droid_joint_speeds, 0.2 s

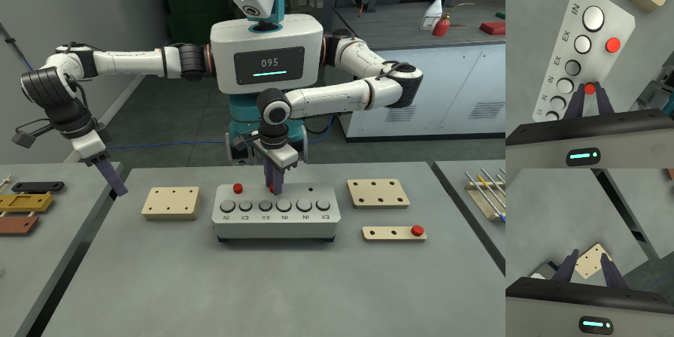R joints 131 72 -118 97 -77 100 -102, 420 -432 228, 0 0 -100, -82 -57 0, 55. L joints 93 8 -88 92 -87 92 -159, 412 -29 137, 0 0 -100, -89 -46 0, 25. Torso joints 342. Base. Camera 858 -93 664, -71 1 -71, 9 99 -7

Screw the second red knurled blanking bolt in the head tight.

[0.00, 0.00, 0.00, 0.00, 0.00, 0.00, 0.00, 0.57, 0.00, 0.00, 0.00, 0.00, 0.00, 0.00, 0.00, 0.67, 0.000, 0.000, 0.000, 0.00]
